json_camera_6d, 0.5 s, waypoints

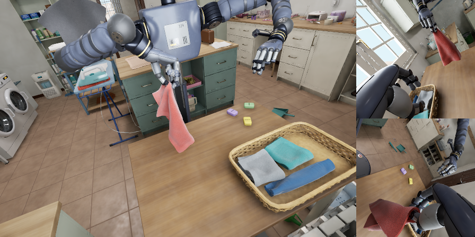R -29 -114 583, 27 89 37, 76 -43 49, 0, tips 18 45 122, 24 58 125, 5 53 123, -10 43 56, -22 42 51. L 332 -195 689, -17 95 27, 65 -10 75, 30, tips 15 -25 124, 24 -69 125, 7 -69 125, -10 -40 66, -21 -39 59. Base. Camera 584, -15 -79 -59
{"right": {"position": [-0.029, -0.114, 0.583], "rotation": [-0.593, -0.150, 0.791, 0.760, -0.429, 0.488], "gripper": 0.000, "thumb": [0.018, 0.045, 0.122], "index": [0.024, 0.058, 0.125], "middle": [0.005, 0.053, 0.123], "ring": [-0.010, 0.043, 0.056], "little": [-0.022, 0.042, 0.051]}, "left": {"position": [0.332, -0.195, 0.689], "rotation": [-0.739, -0.298, 0.604, 0.653, -0.096, 0.751], "gripper": 0.030, "thumb": [0.015, -0.025, 0.124], "index": [0.024, -0.069, 0.125], "middle": [0.007, -0.069, 0.125], "ring": [-0.010, -0.040, 0.066], "little": [-0.021, -0.039, 0.059]}, "base": [0.000, 0.000, 0.000]}

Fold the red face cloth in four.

{"right": {"position": [-0.030, -0.113, 0.586], "rotation": [-0.428, -0.269, 0.863, 0.879, -0.346, 0.328], "gripper": 0.000, "thumb": [0.018, 0.062, 0.114], "index": [0.021, 0.045, 0.120], "middle": [0.005, 0.046, 0.120], "ring": [-0.010, 0.042, 0.056], "little": [-0.021, 0.042, 0.051]}, "left": {"position": [0.311, -0.196, 0.686], "rotation": [-0.783, -0.328, 0.528, 0.590, -0.125, 0.798], "gripper": 0.030, "thumb": [0.015, -0.025, 0.124], "index": [0.024, -0.069, 0.125], "middle": [0.007, -0.069, 0.125], "ring": [-0.010, -0.040, 0.066], "little": [-0.021, -0.039, 0.059]}, "base": [0.000, 0.000, 0.000]}
